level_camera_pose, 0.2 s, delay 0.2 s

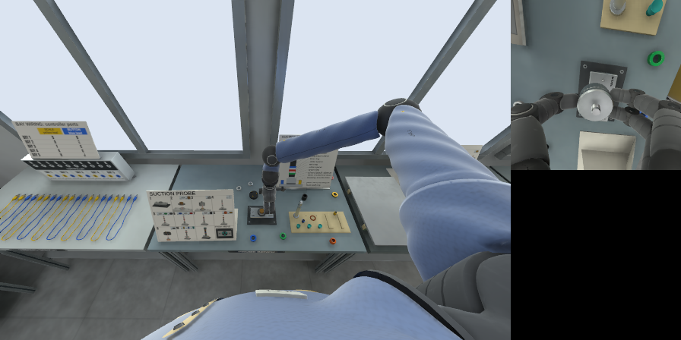R 65 843 488, 0 100 0, 7 1 -100, 44, tips 0 -36 161, 15 30 159, -15 29 159. Base. Head -9 48. Camera 945, 0 75 66, 100 0 0
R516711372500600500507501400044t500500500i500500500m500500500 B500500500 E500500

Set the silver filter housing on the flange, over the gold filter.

R509711368500600500540500408029t500507498i500495498m500494498
